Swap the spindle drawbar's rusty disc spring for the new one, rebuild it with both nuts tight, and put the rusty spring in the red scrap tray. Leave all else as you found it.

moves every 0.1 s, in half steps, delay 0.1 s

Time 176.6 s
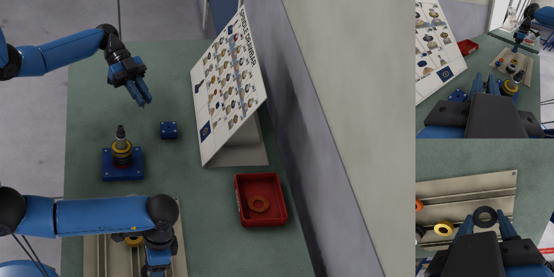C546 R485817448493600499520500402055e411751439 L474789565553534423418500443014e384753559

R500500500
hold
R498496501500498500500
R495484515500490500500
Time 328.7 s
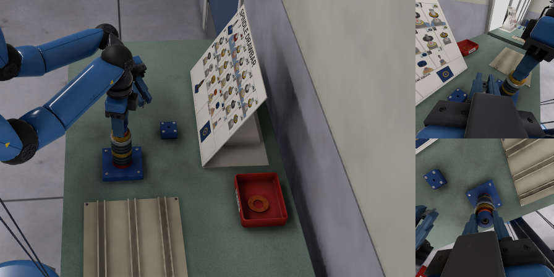C546 R459791541500600500483500401036e411740477 L474788565553534423418500443014e384753558

hold
R500500500500504500500
hold
R500498500500506500500
R500498500500514500500
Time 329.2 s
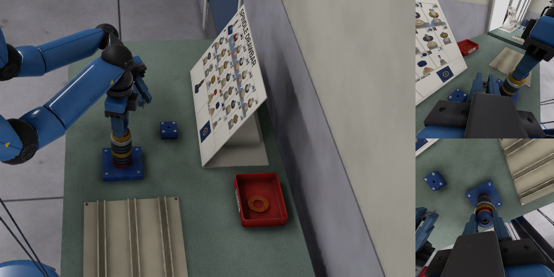C546 R459791541500600500481500402035e411740477 L474789565553534423418500443014e384753558

R500498500500516500500
hold
hold
R499498498500510500500
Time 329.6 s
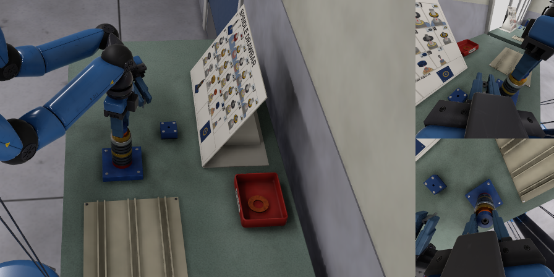C546 R459791541500600500475500403035e411740477 L474789565553534423418500443014e384753558

R499498498500518500500
hold
hold
hold
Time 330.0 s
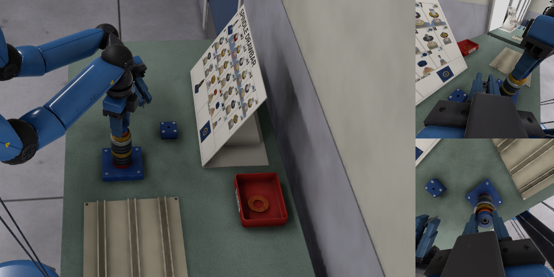C546 R459791541500600500468500405035e411740477 L474789565553534423418500443014e384753558

hold
hold
R499500498
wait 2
R499500498500510500500
R499500498500516500500
R499500498500512500500
hold
